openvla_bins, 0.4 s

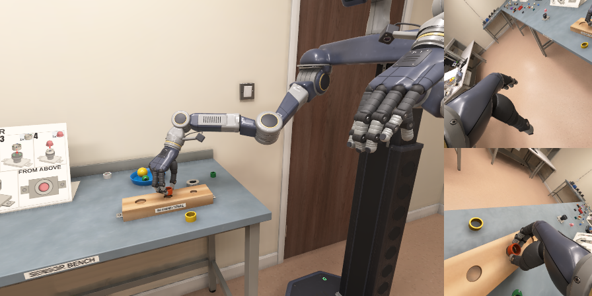R -185 137 845, 2 96 29, -53 26 -81, 21, tips 15 27 125, 24 63 126, 6 63 125, -10 43 56, -22 42 51. L 263 -17 407, 2 96 29, 93 -12 34, 96, tips 15 12 123, 21 -106 124, 4 -106 125, -13 -107 122, -28 -104 102. Base. Camera 439, -2 -96 -29

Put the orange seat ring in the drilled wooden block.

127 133 130 128 128 128 18 129 128 128 128 128 128 128 129 129 128 128 128 128 128 128 128 128 128 128 128 128 255 128 128 128 128 128 128 128 128 128 128 128 128 128 128 128 128 128 128
